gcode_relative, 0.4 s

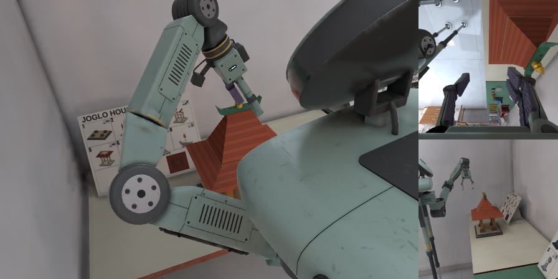R 511 -26 426, -6 -43 -90, 99 -14 0, 75. Base. Camera -87 332 768, 78 -32 -53, -43 -90 -10

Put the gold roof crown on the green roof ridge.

M2
